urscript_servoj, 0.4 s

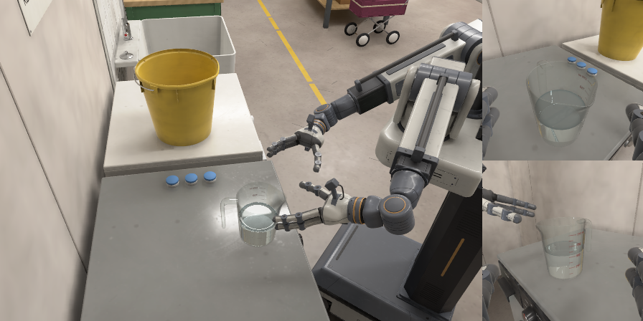R joints -49 66 79 109 -48 -30, 332 417 130, -6 100 -6, 100 6 0, 126, tips 0 -75 145, 12 74 146, -12 74 147. L joints 97 77 11 70 -87 -12, 228 610 169, 93 9 -35, 10 -100 0, 126, tips 0 75 146, 12 -74 146, -12 -74 146. Torso joints 692. Camera -50 1234 867, 44 -63 -64, -82 -58 1
servoj([-0.8572, 1.1436, 0.079, 1.9052, -0.8345, -0.5305]) # right
rq_move(0) # right
set_thumb([0.000, -0.075, 0.145]) # right
set_index([0.012, 0.074, 0.146]) # right
set_middle([-0.012, 0.074, 0.147]) # right
servoj([1.6889, 1.3480, 0.011, 1.2161, -1.5125, -0.2180]) # left
rq_move(0) # left
set_thumb([0.000, 0.075, 0.146]) # left
set_index([0.012, -0.074, 0.146]) # left
set_middle([-0.012, -0.074, 0.146]) # left
set_torso([0.692])

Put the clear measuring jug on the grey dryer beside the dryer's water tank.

set_index([0.012, 0.074, 0.147]) # right
servoj([1.6070, 1.2282, 0.029, 1.2484, -1.3974, -0.3052]) # left
set_index([0.012, -0.074, 0.147]) # left
